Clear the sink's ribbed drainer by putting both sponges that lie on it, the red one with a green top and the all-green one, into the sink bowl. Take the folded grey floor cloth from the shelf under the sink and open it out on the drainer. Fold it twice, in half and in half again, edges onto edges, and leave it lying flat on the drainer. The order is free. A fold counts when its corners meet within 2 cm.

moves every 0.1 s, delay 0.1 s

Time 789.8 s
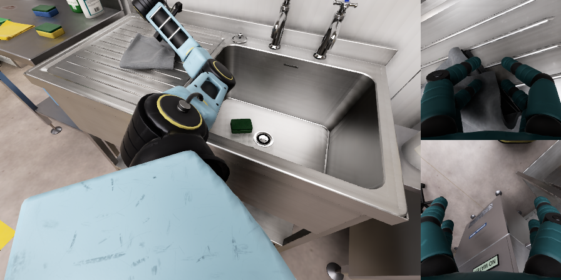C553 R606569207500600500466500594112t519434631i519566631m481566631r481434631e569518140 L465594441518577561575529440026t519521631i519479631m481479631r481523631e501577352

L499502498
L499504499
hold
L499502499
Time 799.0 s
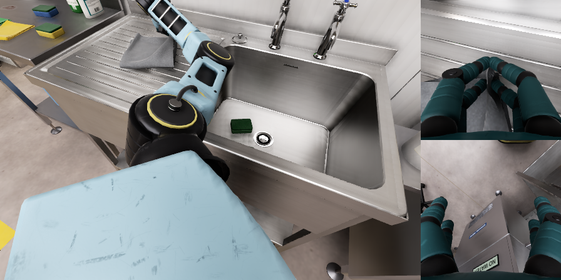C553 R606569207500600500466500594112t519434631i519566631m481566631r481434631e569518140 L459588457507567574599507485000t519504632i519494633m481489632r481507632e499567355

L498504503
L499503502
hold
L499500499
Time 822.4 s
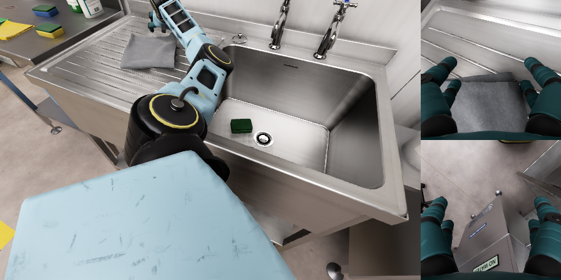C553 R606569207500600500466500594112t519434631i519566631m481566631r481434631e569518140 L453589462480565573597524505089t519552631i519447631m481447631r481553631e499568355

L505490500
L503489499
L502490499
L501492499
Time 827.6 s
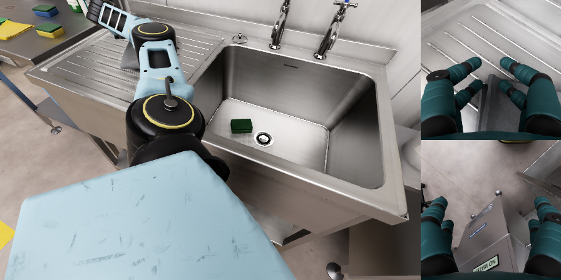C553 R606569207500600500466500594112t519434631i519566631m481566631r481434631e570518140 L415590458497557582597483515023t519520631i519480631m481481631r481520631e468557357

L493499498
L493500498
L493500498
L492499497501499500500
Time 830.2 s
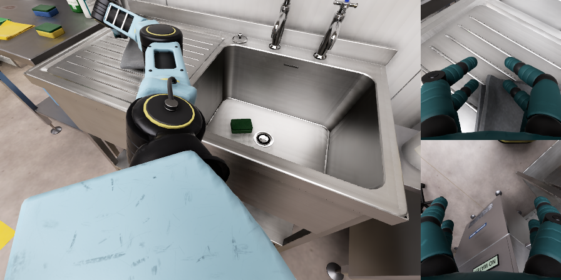C553 R606569207500600500466500594112t519434631i519566631m481566631r481434631e570518140 L416590459492557582598491516035t519526631i519474631m481474631r481526631e472558357

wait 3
L498499498
Lt500494500i500505500m500505500r500495500
L498499498
Lt500494500i500505500m500505500
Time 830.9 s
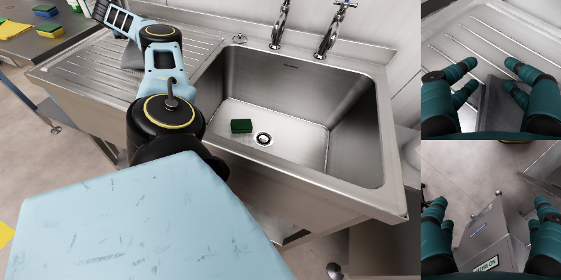C553 R606569207500600500466500594112t519434631i519566631m481566631r481434631e570518140 L416591459492557582598491516030t519523631i519476631m481476631r481524631e471558357

Lt500494500i500505500m500505500r500495500
L499499499t500494500i500505500m500505500r500495500
Lt500494500i500505500m500505500
Lt500494500i500505500m500505500r500495500
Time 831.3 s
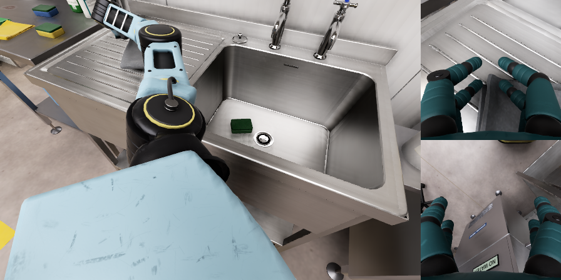C553 R606569207500600500466500594112t519434631i519566631m481566631r481434631e570518140 L416591459492557582598491516017t519515631i519482631m481482631r481518631e471558357

Lt500494500i500505500m500505500r500496500
Lt500494499i500505500m500505500r500496500
Lt500494499i500505500m500505500r500495500
Lt500495500i500505500m500505500
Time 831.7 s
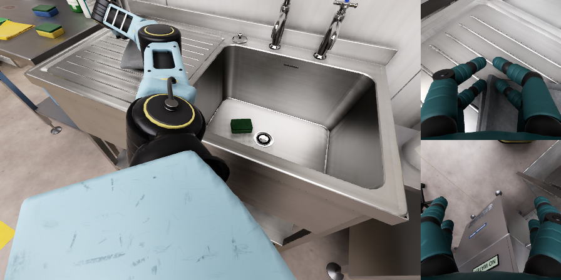C553 R606569207500600500466500594112t519434631i519566631m481566631r481434631e570518140 L416591459492557582598491516004t519508631i519488631m481487631r481514631e471558357

Lt500496500i500505500m500505500r500495500
Lt500496500i500505500m500505500r500495500
Lt500495500i500506500m500505500r500495500
L499498498i500507500m500506500r500494500
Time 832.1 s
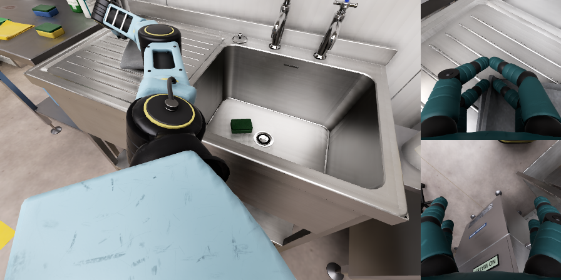C553 R606569207500600500466500594112t519434631i519566631m481566631r481434631e570518140 L416591459492557582598491516000t519504632i519491632m481491632r481510632e471558357

Li500508499m500507499r500493499
Li500509498m500509499r500492499
Lt500494497i500510496m500509496r500492496
Lt500489495i500516492m500515493r500485493
Lt500485492i500523488m500522488r500478489
Lt500484491i500525486m500524486r500475487
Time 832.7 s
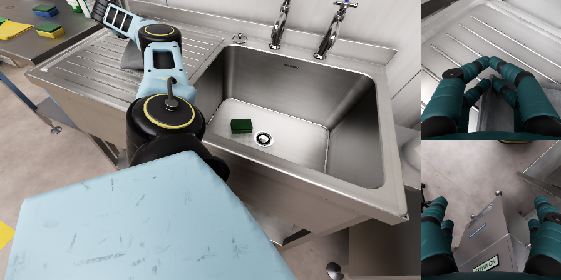C553 R606569207500600500466500594112t519434631i519566631m481566631r481434631e570518140 L415590459492557582598491516000t519503632i519493633m481493633r481510633e471558357

Lt500484491i500525486
hold
L495499498
L493499498t500486492i500524486m500523487r500477487
L493498498t500495495i500514491m500513492r500486492
L495498498t500508499i500498497m500497497r500501497
Lt500515499i500488498m500489498r500509498
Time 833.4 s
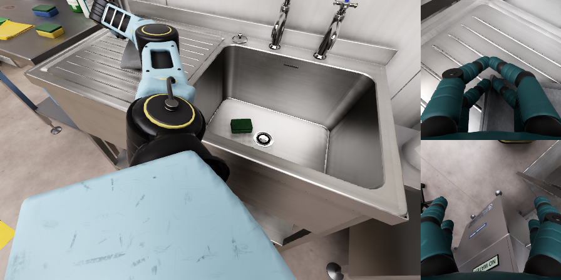C553 R606569207500600500466500594112t519434631i519566631m481566631r481434631e570518140 L414590459492557582598491516000t519504631i519493632m481492632r481510632e469557357

Lm500488499r500510499
Lt500509500
Lm500496500r500504500
Lr500501500
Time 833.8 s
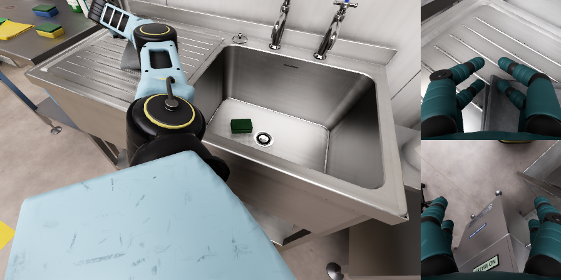C553 R606569207500600500466500594112t519434631i519566631m481566631r481434631e570518140 L413590458492557582598491516020t519519631i519482631m481481631r481519631e469557357

Lt500502500i500497500m500498500r500502500
L500498499
L500496499
L500492499501500501500
L501488499
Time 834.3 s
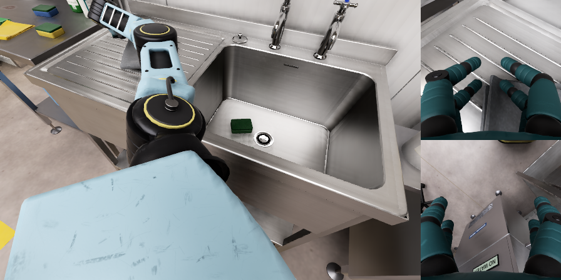C553 R606569207500600500466500594112t519434631i519566631m481566631r481434631e570518140 L414590459492557582598491516025t519521631i519479631m481479631r481521631e469557357

L501486499
L503486499500500501500
L509489499499501501500
L515493499498501503500
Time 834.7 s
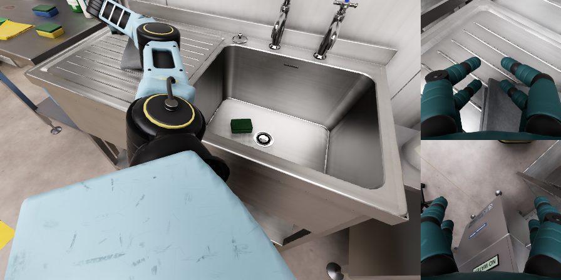C553 R606569207500600500466500594112t519434631i519566631m481566631r481434631e570518140 L415586459492557582598492515025t519521631i519479631m481479631r481521631e471557357

L520497500498502503500
L523500500497502504500
L524501501497502504500e520509501
L523501500497502504500
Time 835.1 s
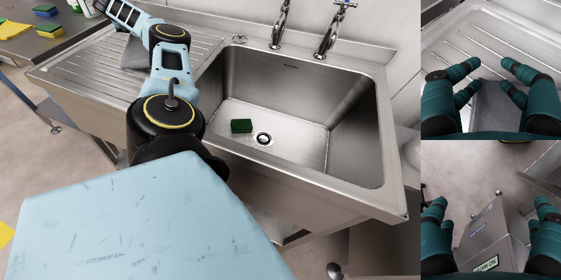C553 R606569207500600500466500594112t519434631i519566631m481566631r481434631e570518140 L421585459491559580599497514025t519521631i519479631m481479631r481521631e477559358

L521503500497502503500
L517505500498501502500
L513507500
L509509500
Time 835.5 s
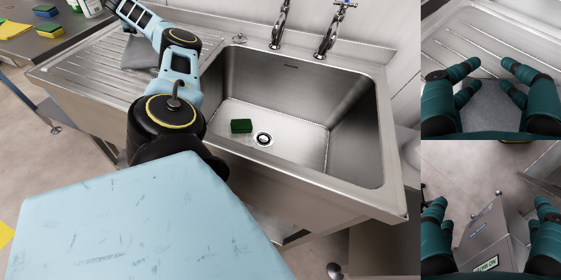C553 R606569207500600500466500594112t519434631i519566631m481566631r481434631e570518140 L427587459490561579599500512025t519521631i519479631m481479631r481521631e482561358

L505509499500500501500
L503509499
L502507499
L501506499
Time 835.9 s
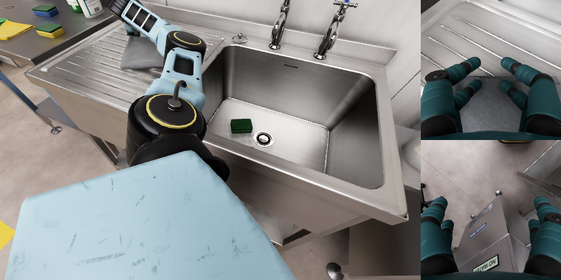C553 R606569207500600500466500594112t519434631i519566631m481566631r481434631e570518140 L429590459490561579599501512025t519521631i519479631m481479631r481521631e484562358

L500505499
L500504499
L500503499
L499502498
